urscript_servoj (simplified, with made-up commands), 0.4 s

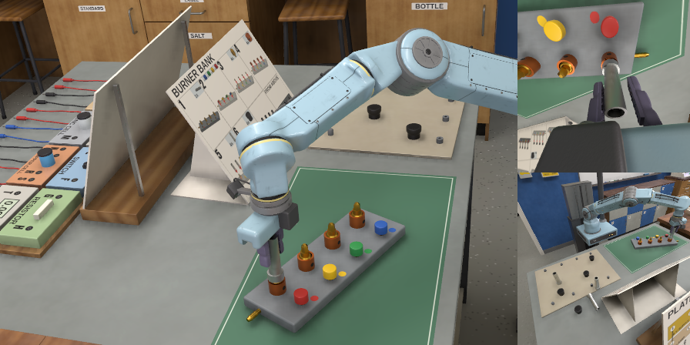R joints -19 62 46 55 -68 92 -135, 603 399 111, 1 0 -100, 28 96 0, 31. Torso joints 518. Base. Camera 261 1320 860, 31 -80 -52, -95 -30 -11
servoj([-0.3300, 1.0775, 0.8034, 0.9557, -1.1877, 1.5986, -2.3543])
rq_move(145)
set_torso([0.518])
set_base([0.000, 0.000, 0.0000])

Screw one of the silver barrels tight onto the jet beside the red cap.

servoj([-0.3190, 1.0870, 0.8407, 0.9550, -1.2271, 1.6162, -2.3814])
rq_move(212)
set_torso([0.517])
